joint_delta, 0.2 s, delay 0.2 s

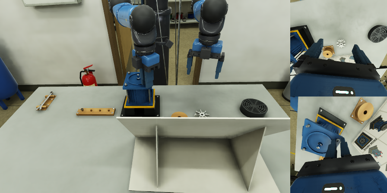R joints -22 19 81 0 -100 74, 517 -43 167, 0 0 -100, 79 61 0, 17. L joints -7 5 101 0 -105 -13, 460 171 169, 0 0 -100, 34 94 0, 94. Torso joints 840. Camera 1042 -4 525, -78 -7 -63, -5 100 -6

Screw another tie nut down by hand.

R500499511500490436498 L500500501500500500500
